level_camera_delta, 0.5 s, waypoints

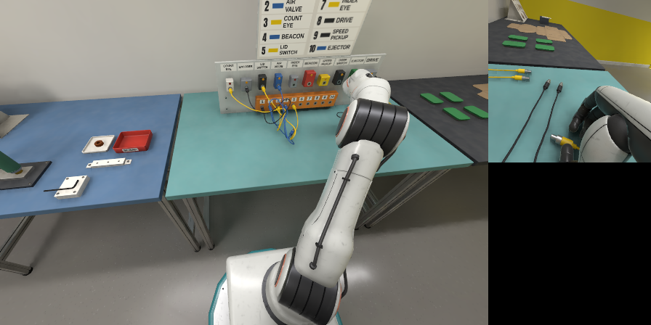R 586 534 703, 14 93 35, 92 0 -39, 12, tips 24 42 155, 25 90 156, 9 62 105, -14 57 94, -30 55 85. Base. Head -8 49. Camera 1386, 0 75 66, 100 0 0

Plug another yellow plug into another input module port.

R499504501499507499499t500499500i500499500m500500500r500500500l500500500 B500500500 E501500
